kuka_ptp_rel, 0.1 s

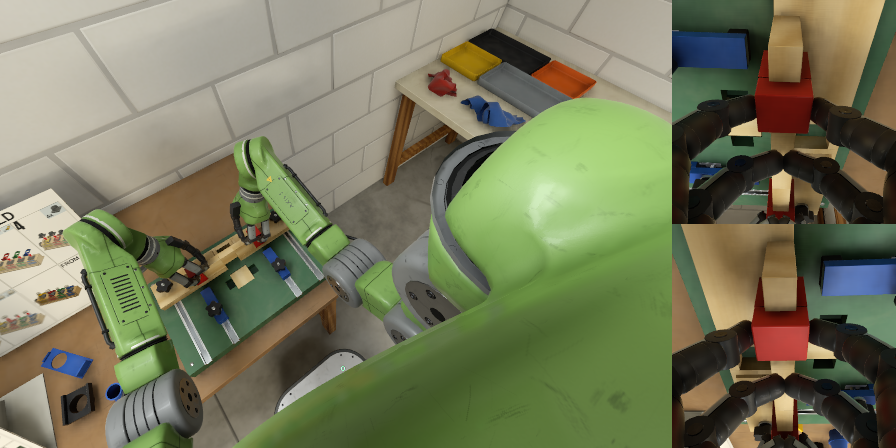R joints -4 -4 48 62 152 131 -40, 520 -86 121, 0 34 -94, -100 -1 -1, 27, tips 18 -23 147, 18 20 147, -18 7 142, -18 -7 142. L joints -8 0 44 64 149 133 -35, 521 60 122, -1 -30 -95, 100 1 -1, 27, tips 18 21 146, 18 -22 147, -18 -7 141, -18 7 142. Torso joints 842. Base. Camera 89 -42 812, 39 -31 -87, -61 -79 0

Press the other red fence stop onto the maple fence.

R: GRIP(12.0)
R: SET_thumb({thumb_x 0.0, thumb_y -3.3, thumb_z 0.7})
R: SET_index({index_x 0.5, index_y 4.5, index_z 1.2})
L: GRIP(11.6)
L: SET_thumb({thumb_x 0.0, thumb_y 2.2, thumb_z 1.1})
L: SET_index({index_x 0.0, index_y -5.0, index_z 2.0})
L: SET_middle({middle_x 0.0, middle_y -1.0, middle_z 0.9})
